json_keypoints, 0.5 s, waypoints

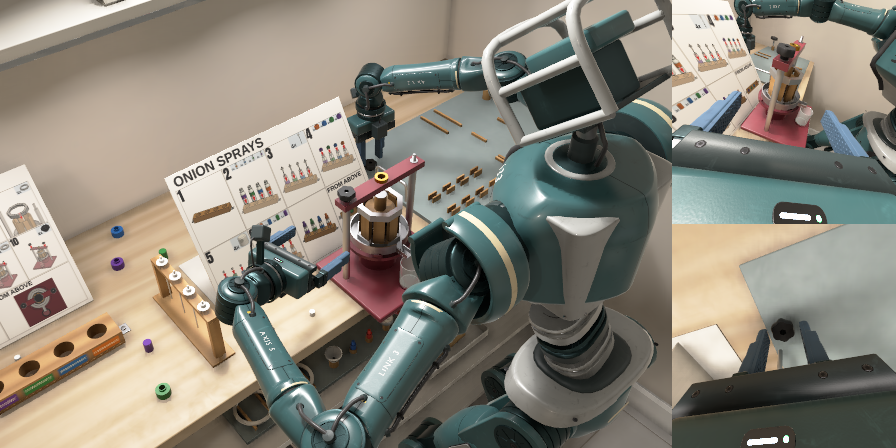R 617 -106 48, 0 0 -100, -7 -100 0, 41. L 327 282 203, 25 -95 -21, -97 -25 0, 109. Base. Camera -398 806 1057, 58 -46 -67, -64 -77 -3
{"right": {"points": [617.0, -106.2, 168.0, 619.0, -75.3, 48.0, 614.7, -136.6, 47.9]}, "left": {"points": [297.7, 395.9, 227.7, 264.9, 266.1, 203.0, 389.4, 298.3, 203.0]}, "base": [0.0, 0.0, 0.000]}

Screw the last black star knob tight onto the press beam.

{"right": {"points": [613.9, -103.7, 150.0, 616.0, -72.8, 30.0, 611.6, -134.0, 29.9]}, "left": {"points": [297.3, 396.1, 228.5, 265.1, 266.2, 203.4, 389.4, 299.1, 203.3]}, "base": [0.0, -0.4, 0.000]}
